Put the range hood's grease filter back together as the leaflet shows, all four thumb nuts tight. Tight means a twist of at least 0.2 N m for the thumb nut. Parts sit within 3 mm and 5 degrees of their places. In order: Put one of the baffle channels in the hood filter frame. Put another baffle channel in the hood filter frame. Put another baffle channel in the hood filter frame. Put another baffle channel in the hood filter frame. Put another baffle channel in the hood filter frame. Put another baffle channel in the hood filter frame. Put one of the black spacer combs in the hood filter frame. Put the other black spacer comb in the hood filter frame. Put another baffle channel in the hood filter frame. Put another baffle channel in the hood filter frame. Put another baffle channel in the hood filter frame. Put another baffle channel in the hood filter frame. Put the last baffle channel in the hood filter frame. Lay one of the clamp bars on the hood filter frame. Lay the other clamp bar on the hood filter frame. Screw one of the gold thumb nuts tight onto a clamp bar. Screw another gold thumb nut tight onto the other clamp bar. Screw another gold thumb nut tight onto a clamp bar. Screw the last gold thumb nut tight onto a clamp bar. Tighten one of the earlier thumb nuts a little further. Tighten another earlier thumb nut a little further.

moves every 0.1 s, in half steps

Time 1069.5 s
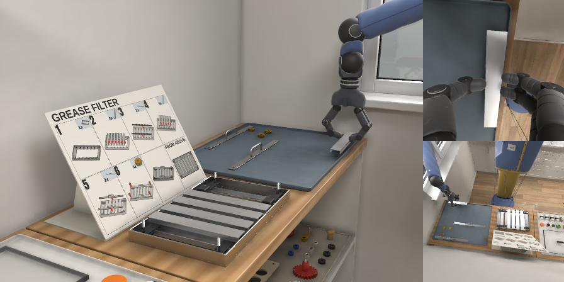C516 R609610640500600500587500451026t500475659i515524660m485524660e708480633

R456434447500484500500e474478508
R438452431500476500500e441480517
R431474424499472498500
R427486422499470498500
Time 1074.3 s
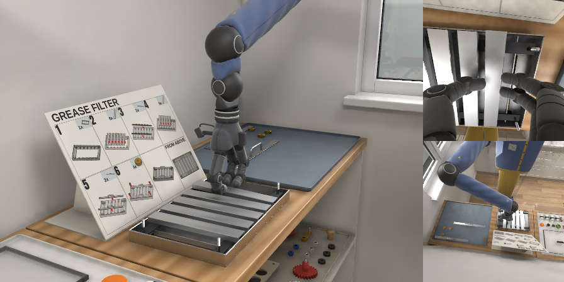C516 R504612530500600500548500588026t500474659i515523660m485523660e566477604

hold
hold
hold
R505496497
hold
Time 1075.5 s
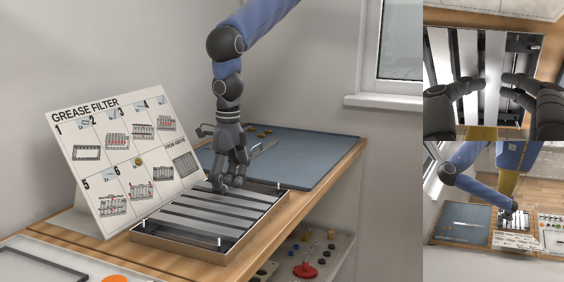C516 R505612529500600500548500588026t500474659i515523660m485523660e566477604

R501508497
R501506497
R501496497
hold
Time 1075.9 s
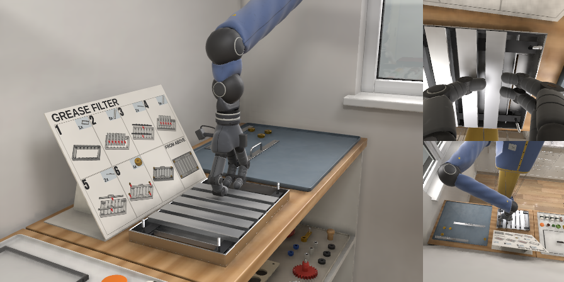C516 R505613529500600500548500588026t500475659i515523660m485523660e566478604

R501498497
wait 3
Rt500506497i500493496
R503496498t500503499i500497499m500498500
R503494498t500499500i500501500m500501500
R501494497t500498500i500502500m500502500
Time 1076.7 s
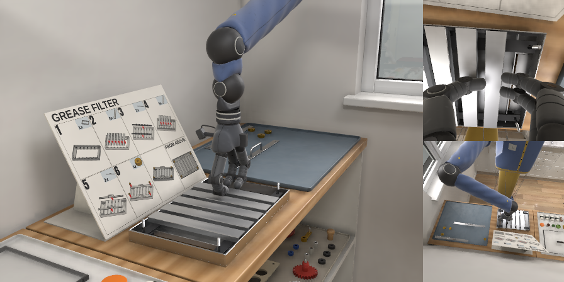C516 R505613529500600500548500588026t500474659i515523660m485523660e566478604

R501492497i500503500m500503500
R501486497
R502470503i500501500
R504454509
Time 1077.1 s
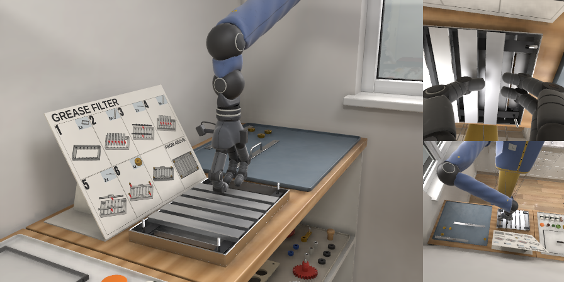C516 R505610530500600500548500588030t500473659i515526660m485526660e567476605

R504448517
R506448520
R508460519
R505472514
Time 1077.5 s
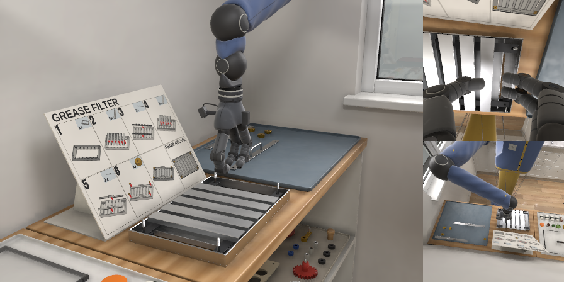C516 R507599534500600500548500588031t500472659i515526660m485526660e571469608

R501486504
R499494498
hold
hold
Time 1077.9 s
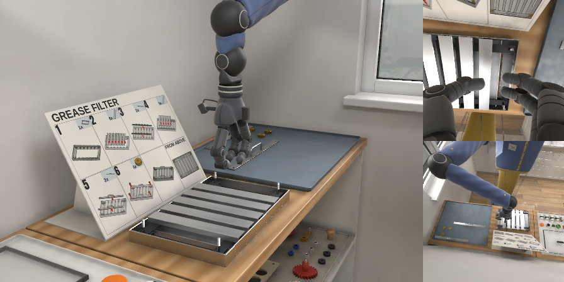C516 R507598535500600500548500588031t500472659i515526660m485526660e572468609

Rt500498502i500503502m500502502
Rt500485513i500516512m500516512
Rt500464520i500540520m500540520
Rt500448516i500550516m500550516
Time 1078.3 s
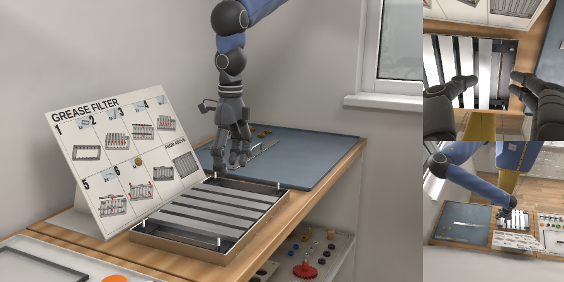C516 R507598535500600500548500588082t500448676i515552678m485552678e572468609

Rt500453505i500543506m500543506
hold
Rt500487497i500514498m500514497
Ri500508498m500508498
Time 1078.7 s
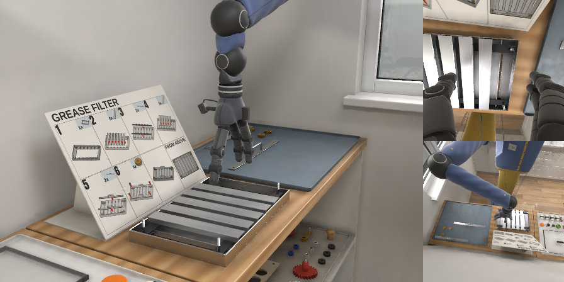C516 R507598535500600500548500588152t500409677i515588679m485587679e572468609

hold
R503498505t500508500i500491500m500492500
R508498519t500512500i500488500m500488500
R514498534500504500500t500511500i500489500m500489500
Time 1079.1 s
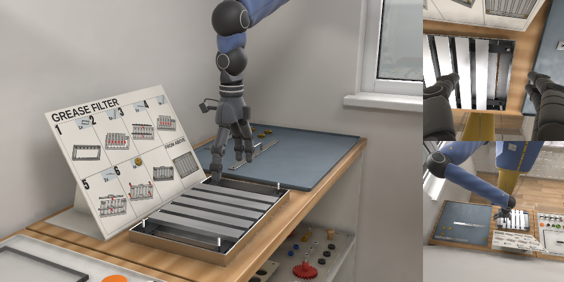C516 R508598539500600500548500588139t500418677i515579679m485580679e574468610

R517498546500510500500t500509499i500490499m500490499
R520500554500516500500t500506499i500489499m500490499e544498533
R521500558500520500500t500506500i500489500m500489500
R521498558500524500500t500506500i500488500m500489500
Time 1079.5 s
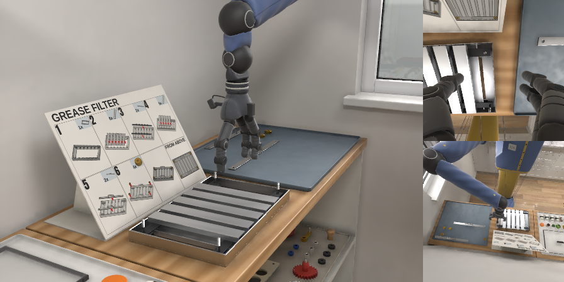C516 R512598551500600499559501581118t500426677i515567678m485568678e583467617

R519498555500524500500t500507500i500488500m500488500
R517500549502524499500t500508500i500488500m500488500
R517500549502526499500t500508500i500488500m500488500
R515498546501526502500t500509500i500488500m500488500
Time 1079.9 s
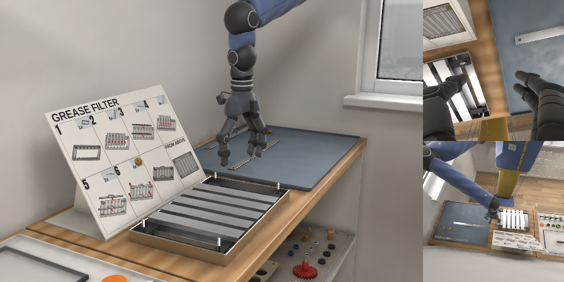C516 R516599563500600500574500568094t500436677i515552678m485553678e593468623

R515498543501524502500t500509500i500488500m500488500
R518498544502524499500t500509500i500488500m500488500
R515498543502524499500t500509500i500488500m500488500e529502514
R514500541500524500500t500510500i500488500m500488500e532504514
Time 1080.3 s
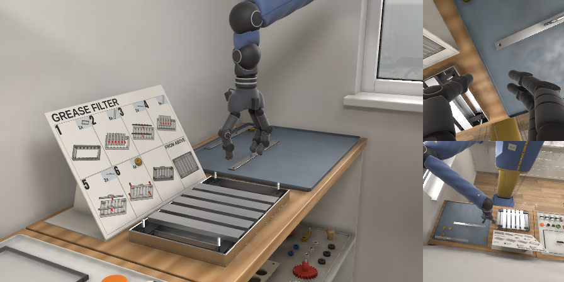C516 R519599572500600500584500555072t500445677i515540678m485541678e601469627

R513498540500524500500t500511500i500488500m500488500e532506514
R516498540500524500500t500512500i500488500m500488500e536504517
R516498540500526500500t500512500i500488500m500488500
R515498539500526500500t500512500i500495500m500495500
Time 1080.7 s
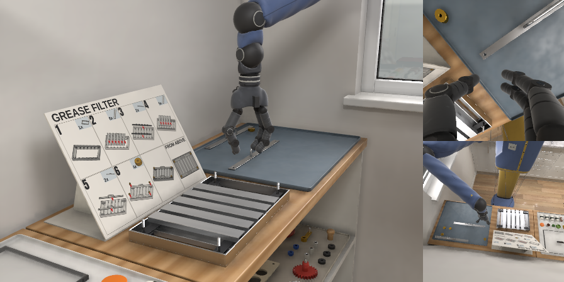C516 R522599583500600499594500535041t500461677i515524678m485525678e608469630

R513498537502524499500t500513500i500495500m500494500
R513498540503524501500t500513500i500497500m500496500
R513500540501524502500t500505500i500499500m500499500
R515498539500524500500t500503499i500495499m500495499
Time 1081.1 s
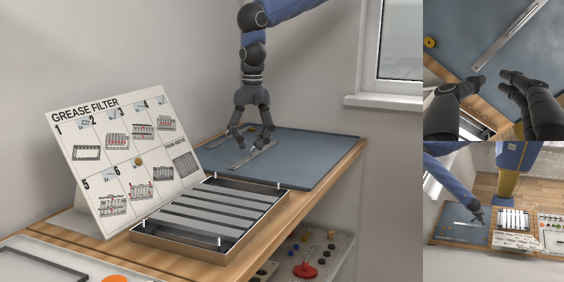C516 R525599592500600500598500517026t500473677i515521678m485522678e615471633

R517498539500526500500t500504500i500499500m500499500
R515498539500526500500t500505499i500498499m500497499
R514500541502524499500t500508497i500496498m500495498
R514498541502524499500t500501500i500499500m500499500
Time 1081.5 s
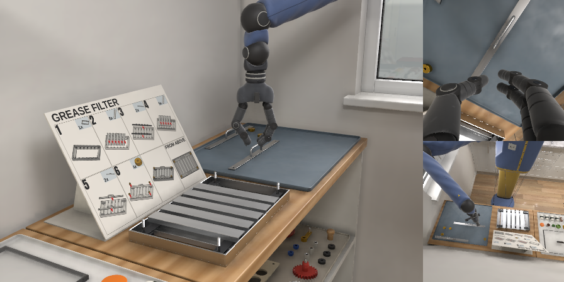C516 R529600602500600500600500498015t500480675i515517677m485517677e622472635

R515498539500524500500t500500501i500502501m500502501
R515498543501524502500e526500506
R515498546501526502500
R516496545500526500500
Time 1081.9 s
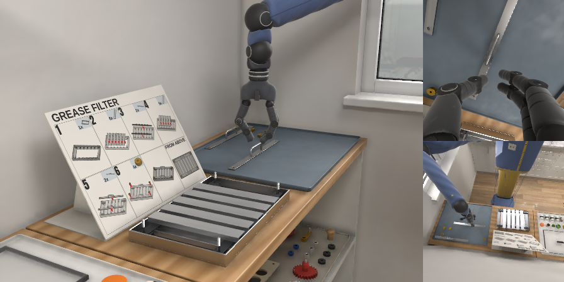C516 R531600611499600500598500481019t500478677i515520678m485520678e628472637

R519498548502524499500
R517498549502524499500
R518498551500524500500
R519498555500524500500
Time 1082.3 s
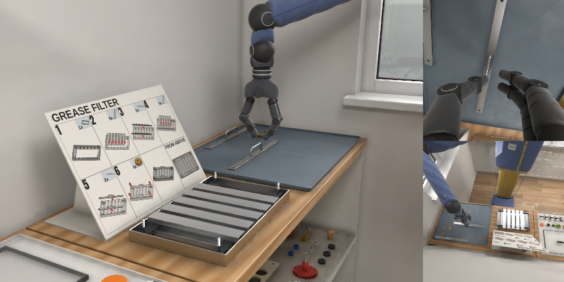C516 R535600622500600500593500463019t500478677i515520678m485520678e634473638

R521498558501524502500
R520498557503520501500
R517498549502512499500e514502503
R514498541e511500502
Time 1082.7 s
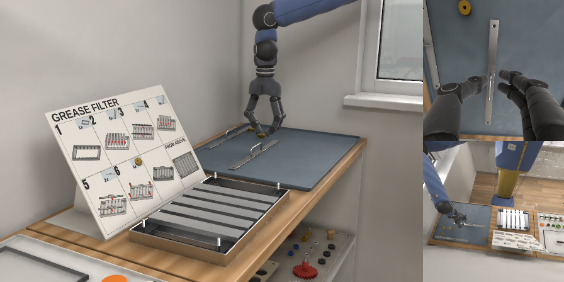C516 R540601636500600500587500450019t500478677i515520678m485520678e640474639

R511498534e508500502
R511496526
R508496519
R506498508
